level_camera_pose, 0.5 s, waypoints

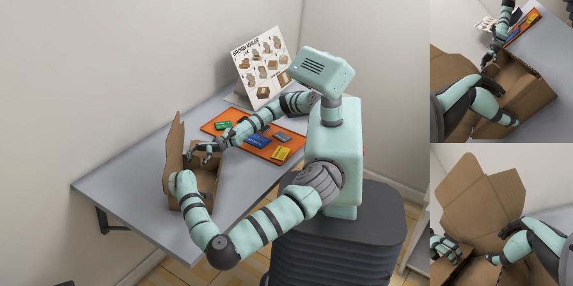R -61 1028 1305, -28 21 -94, -96 -14 25, 40, tips 17 15 104, 17 66 105, 6 68 105. L -80 1041 1124, -2 99 13, -6 13 -99, 51, tips 13 -3 106, 18 -65 105, 3 -69 105. Base. Camera 1098, 0 59 81, 100 0 0
R485757576472521406404486525040t500500500i500500500m500500500 L480760531498599513494513401051t500500500i500500500m500500500 B500500500

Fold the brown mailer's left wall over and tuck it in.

R485758576472520406404487526042t495497500m497499500 L479764530479598505494504400047t500498500i500503500m500501500
